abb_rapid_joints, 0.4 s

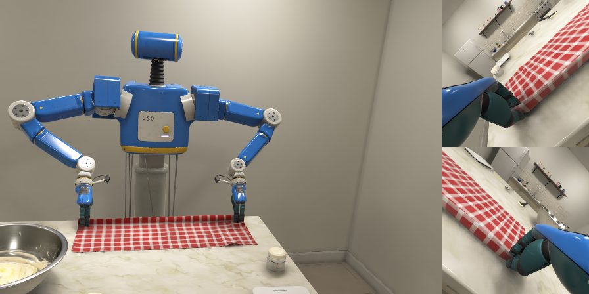R joints 28 81 -81 134 -10 -57 102, 394 -267 21, 13 0 -99, 99 0 13, 0, tips 15 37 124, 22 52 125, 5 52 124. L joints 0 85 -50 129 -7 -43 92, 394 330 22, 14 0 -99, -99 0 -14, 0, tips 15 -40 124, 21 -52 125, 6 -53 124. Torso joints 764. Base. Camera 1777 -112 672, -94 24 -23, 22 97 8
T_ROB_R: MoveAbsJ [28.1,80.8,-80.8,133.6,-10.2,-57.1,102.1], vmax, fine, tool0;
T_ROB_R: g_MoveTo 0.0;
T_ROB_R: Set_thumb [15.1,37.4,124.1];
T_ROB_R: Set_index [21.5,51.6,125.5];
T_ROB_R: Set_middle [5.3,52.1,124.2];
T_ROB_L: MoveAbsJ [0.1,85.3,-49.9,129.3,-7.1,-42.6,92.2], vmax, fine, tool0;
T_ROB_L: g_MoveTo 0.0;
T_ROB_L: Set_thumb [14.6,-39.6,123.8];
T_ROB_L: Set_index [21.5,-52.0,125.5];
T_ROB_L: Set_middle [5.8,-52.9,124.2];
Set_torso [763.7];
Set_base [0.0,0.0,0.0];

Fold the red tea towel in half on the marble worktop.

T_ROB_R: MoveAbsJ [28.1,80.9,-80.8,133.6,-10.2,-57.1,102.1], vmax, fine, tool0;
T_ROB_R: g_MoveTo 37.6;
T_ROB_R: Set_thumb [15.1,20.9,124.2];
T_ROB_R: Set_index [21.0,72.8,125.1];
T_ROB_R: Set_middle [4.4,72.6,125.4];
T_ROB_L: MoveAbsJ [0.1,85.4,-49.9,129.3,-7.1,-42.6,92.2], vmax, fine, tool0;
T_ROB_L: g_MoveTo 37.5;
T_ROB_L: Set_thumb [14.9,-20.9,124.3];
T_ROB_L: Set_index [20.7,-72.8,125.0];
T_ROB_L: Set_middle [3.5,-72.6,125.3];
Set_base [0.1,-0.2,0.0];
